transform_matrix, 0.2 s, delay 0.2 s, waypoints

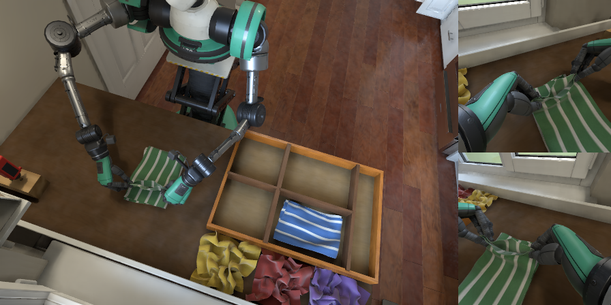R 627 -54 786, -16 58 -80, 99 13 -10, 0, tips 14 43 125, 21 54 127, 3 49 125, -12 47 122, -27 49 109. L 611 81 785, -15 -54 -83, -99 11 11, 0, tips 15 -35 126, 22 -48 125, 5 -48 126, -13 -47 122, -28 -48 110. Base. Camera 899 348 1764, -47 -8 -88, -30 95 7
right matrix: -0.048 0.986 -0.157 0.627 0.800 0.132 0.585 -0.054 0.598 -0.098 -0.796 0.786; gripper: 0.000; thumb: 0.014 0.043 0.125; index: 0.021 0.054 0.127; middle: 0.003 0.049 0.125; ring: -0.012 0.047 0.122; little: -0.027 0.049 0.109
left matrix: -0.030 -0.988 -0.153 0.611 -0.838 0.109 -0.535 0.081 0.545 0.112 -0.831 0.785; gripper: 0.000; thumb: 0.015 -0.035 0.126; index: 0.022 -0.048 0.125; middle: 0.005 -0.048 0.126; ring: -0.013 -0.047 0.122; little: -0.028 -0.048 0.110
base: 0.000 0.000 0.000

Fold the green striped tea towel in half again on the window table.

right matrix: 0.017 0.972 -0.233 0.635 0.799 0.127 0.588 -0.054 0.602 -0.196 -0.774 0.772; thumb: 0.019 0.072 0.110; index: 0.019 0.031 0.117; middle: 0.004 0.042 0.121; little: -0.028 0.050 0.109
left matrix: 0.019 -0.973 -0.232 0.621 -0.839 0.111 -0.532 0.082 0.543 0.205 -0.814 0.773; thumb: 0.017 -0.055 0.119; index: 0.020 -0.040 0.121; middle: 0.005 -0.042 0.123; little: -0.028 -0.049 0.110
